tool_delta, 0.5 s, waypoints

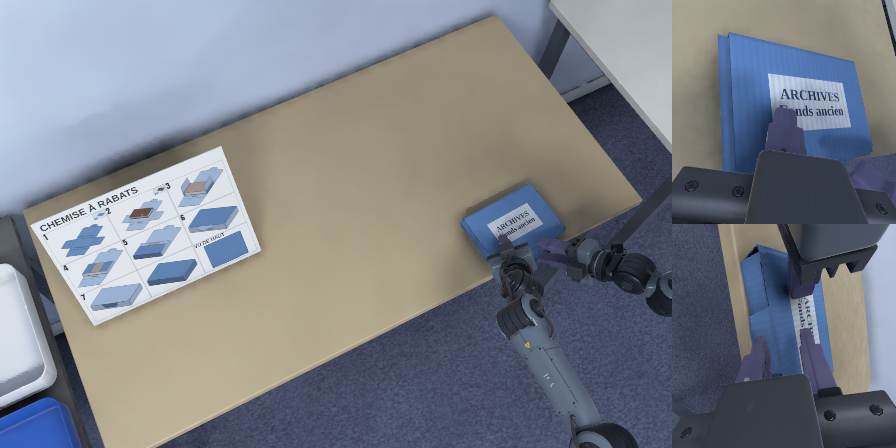R 482 1452 616, -70 53 48, -28 -82 49, 32. L 394 1463 642, 5 61 79, 91 -36 23, 0. Base. Camera 1520, 0 90 43, 100 0 0

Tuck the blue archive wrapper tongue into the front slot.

R489495527514501506500 L492499501500498500500 B500500500
